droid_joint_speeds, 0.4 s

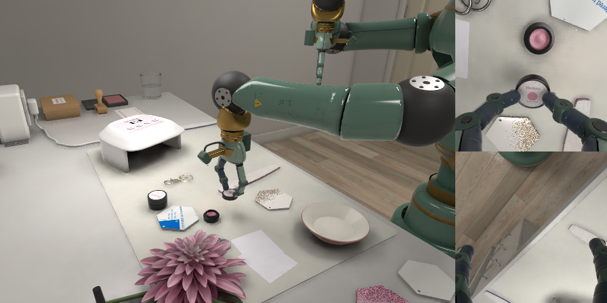R joints 89 14 -64 105 87 -115 -2, 357 18 196, 0 0 -100, 0 100 0, 83, tips 0 -49 96, 0 49 97. L joints 75 49 -66 68 74 -90 158, 489 316 50, 0 0 -100, 80 -61 0, 16, tips 0 14 95, 0 -13 96. Torso joints 279. Camera 380 802 350, 21 -89 -41, -97 -24 2

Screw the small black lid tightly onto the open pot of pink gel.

[0.00, 0.00, 0.00, 0.00, 0.00, 0.00, 0.00, 0.00, 0.000, 0.000, 0.000, 0.000, 0.000, 0.000, 0.10, -0.17, 0.05, -0.38, -0.09, -0.05, 0.40, 0.99, 0.000, 0.000, 0.000, 0.000, 0.000, 0.000, 0.000]
